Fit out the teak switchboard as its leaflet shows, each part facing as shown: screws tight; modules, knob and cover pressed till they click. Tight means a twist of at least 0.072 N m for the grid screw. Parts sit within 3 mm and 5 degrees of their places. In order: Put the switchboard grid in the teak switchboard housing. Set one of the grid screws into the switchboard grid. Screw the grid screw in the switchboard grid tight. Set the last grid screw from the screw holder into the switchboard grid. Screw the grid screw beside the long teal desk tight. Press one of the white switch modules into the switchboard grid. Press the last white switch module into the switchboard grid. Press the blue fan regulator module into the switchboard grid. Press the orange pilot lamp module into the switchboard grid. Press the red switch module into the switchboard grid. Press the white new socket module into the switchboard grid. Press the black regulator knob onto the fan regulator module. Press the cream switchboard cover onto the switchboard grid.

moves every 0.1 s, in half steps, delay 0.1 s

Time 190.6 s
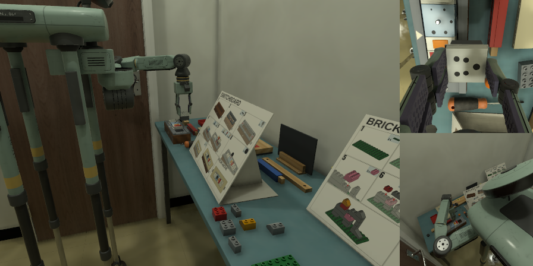C518 R479572550501600501595499532044e391518572

R482518448
R492524477
R497518492
hold
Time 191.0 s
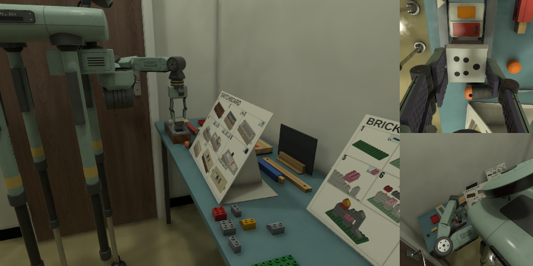C518 R474576538500600500595500531044e390518571

hold
hold
R502518501
R504536500
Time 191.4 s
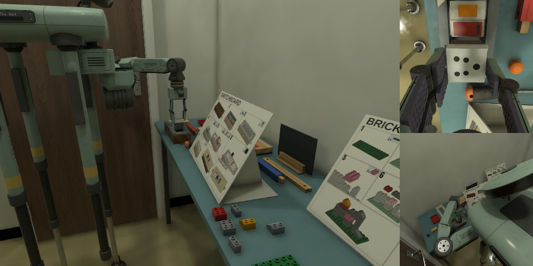C518 R474577538501600500595500531044e390519571

R503540499
R501534498
R500530500
R500528500
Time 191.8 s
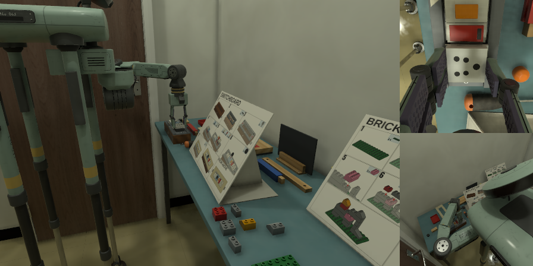C518 R475585538500600500595500531044e391522573

R500524500
R500518500
R500510500
hold
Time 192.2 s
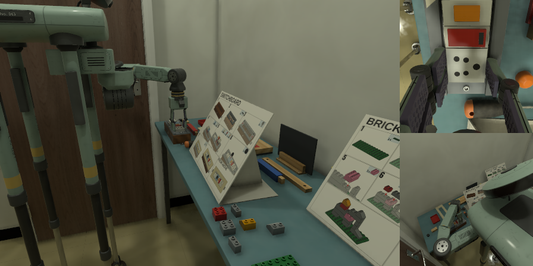C518 R474588538500600500595500531044e391524573

hold
R500504500
R500498500
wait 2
R500498500500500500514
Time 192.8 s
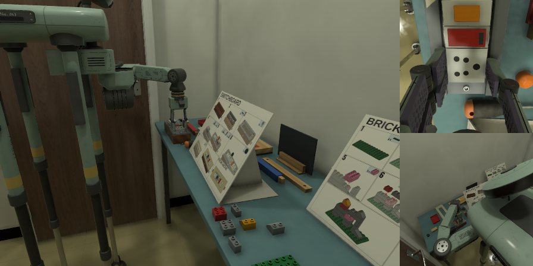C518 R474588538500600500595500531044e391524573

hold
hold
hold
hold
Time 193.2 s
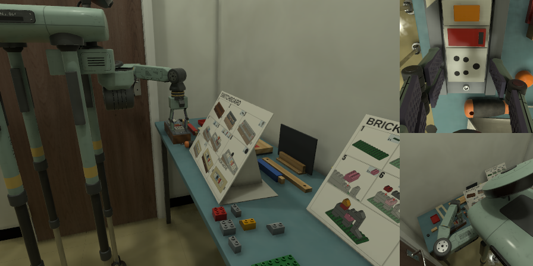C518 R474588538500600500595500531058e391524573

hold
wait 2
R500478500
R501458507500500500488
R498452538
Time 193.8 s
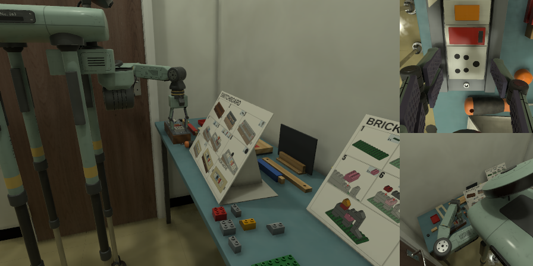C518 R474585538500600500595500531058e391523573

R494460576
R491476606
R490490626
R489500632
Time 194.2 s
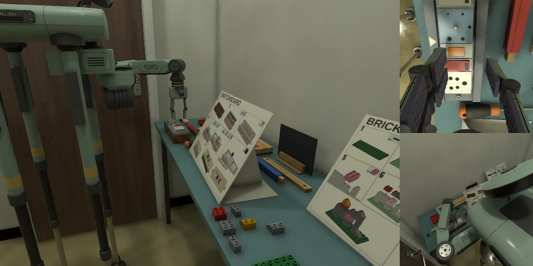C518 R473578555501600499595500531046e385522570

R490502635
R488502634
R488502634
R489502637
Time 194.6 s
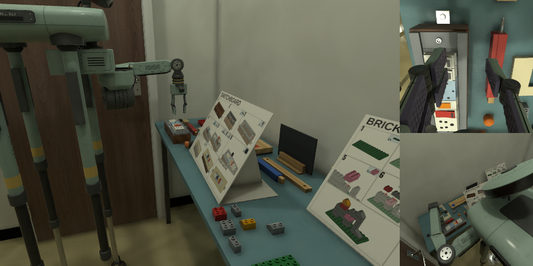C518 R471578583501600499595500531046e382526570

R490502635
R491502633
R491508624
R494522596
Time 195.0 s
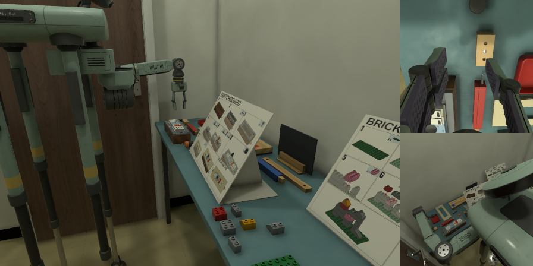C518 R469578611500600498595500531046e387528572

R497538571
R499550540
R501556519
R501552507
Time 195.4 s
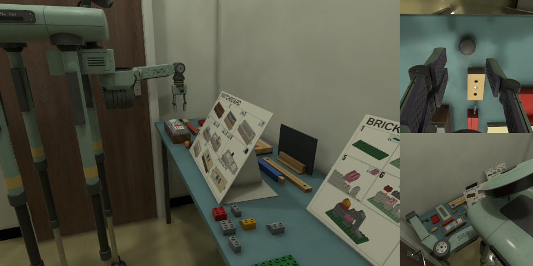C518 R468586624500600499595500531046e393531575

R501544503
R500524500
hold
hold
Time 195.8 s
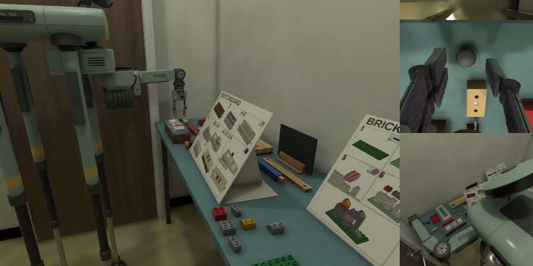C518 R468594624500600499595500531046e392536575

hold
R500516500502500501500
R501530498
R501536498
R503528499
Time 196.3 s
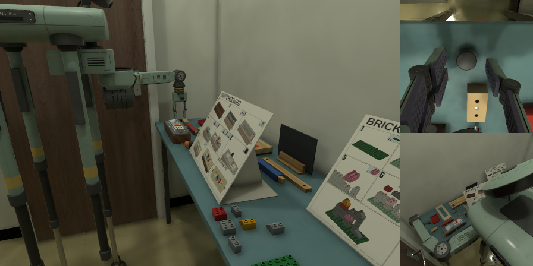C518 R468597624500600500595500531046e392537575

R500516500
R500506500
hold
R500500500500500500466
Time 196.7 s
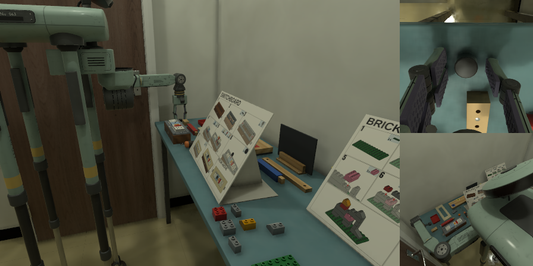C518 R469601624500600500595500531046e392539575

hold
hold
hold
hold
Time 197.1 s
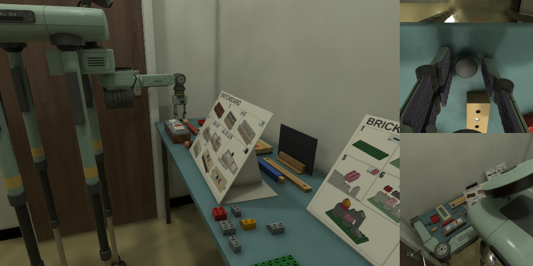C518 R469601624500600500595500531032e392539575

hold
hold
hold
hold
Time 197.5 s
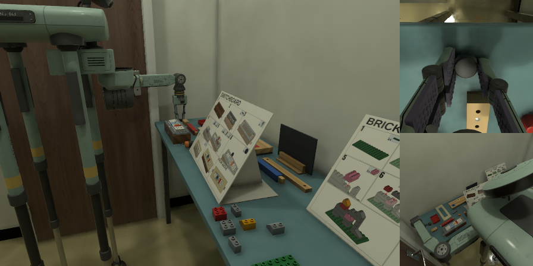C518 R469601624500600500595500531026e392539575

hold
R500480500
R500456500
R499428497
R500414491
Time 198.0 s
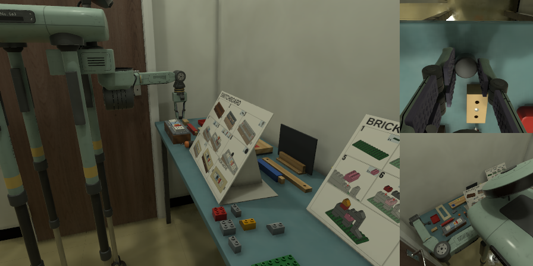C518 R469595624500600500595500531026e392537575

R500418462
R501432430
R500464401
R499488382
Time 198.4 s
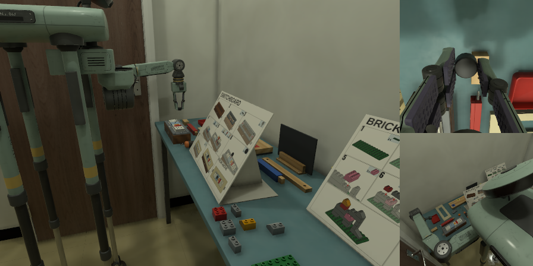C518 R468579614500600501595499531026e389528573

R499500368
R498502366
R499502368
R500502371
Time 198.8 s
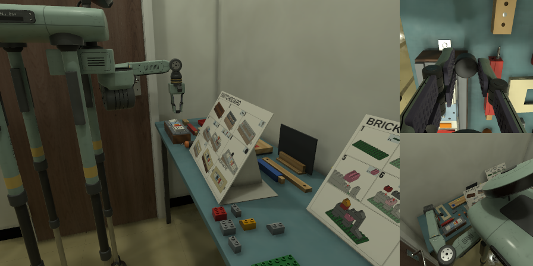C518 R468578587500600502595499531026e380526569

R498500379
R499502395
R499508425
R501512455
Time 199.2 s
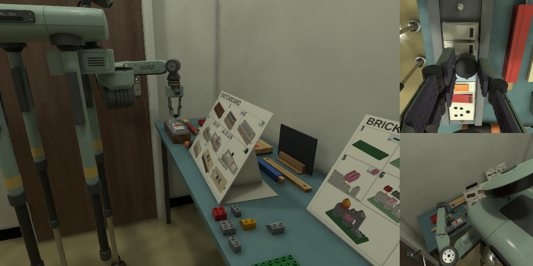C518 R467579564500600501595500531026e377524567

R501510480
R501504494
hold
hold
R500508500
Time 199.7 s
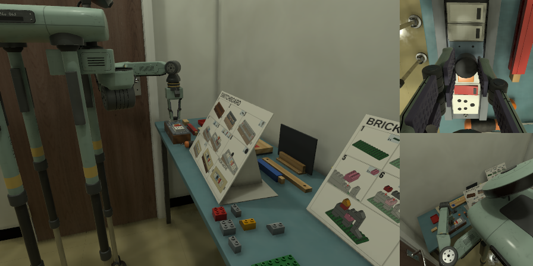C518 R467580560500600500595500531026e377524567

R500518500
R500520500
R502518501
R500516500
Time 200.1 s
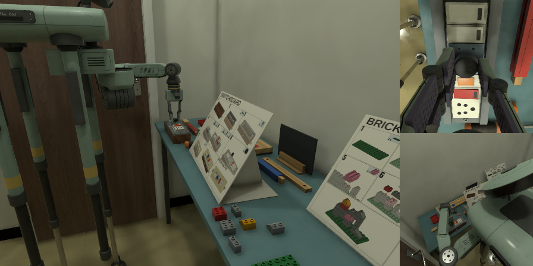C518 R467583560500600500595500531026e377525568

R500516500
hold
hold
R500504500
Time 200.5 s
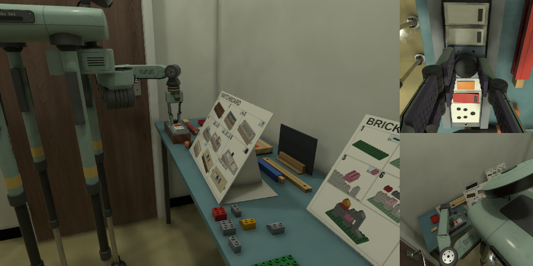C518 R467585560500600500595500531026e377526568

R500498500
hold
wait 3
R500498500500500500515
hold
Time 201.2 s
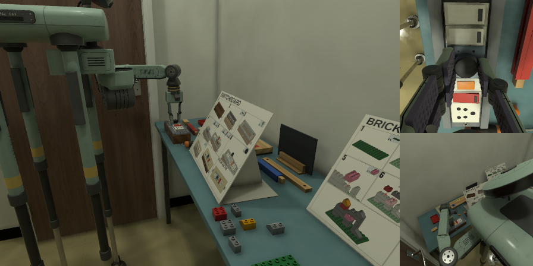C518 R467585560500600500595500531026e377526568

hold
hold
hold
hold
